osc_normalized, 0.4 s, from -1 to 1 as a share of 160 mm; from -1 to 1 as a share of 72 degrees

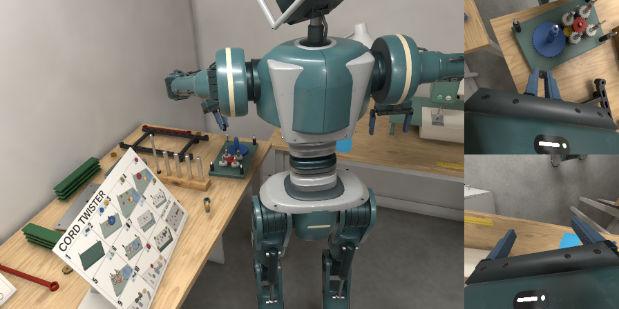R 273 -332 149, 0 0 -100, 0 100 0, 110. L 495 260 96, -38 -27 -88, -58 81 0, 13. Base. Camera -903 210 869, 84 2 -55, -3 -100 -7

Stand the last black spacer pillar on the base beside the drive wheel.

[0.000, 0.000, 0.000, 0.000, 0.000, 0.000, -1.00, -0.021, -0.048, -0.025, 0.000, 0.000, 0.000, 0.81, 0.000, 0.000, 0.000]
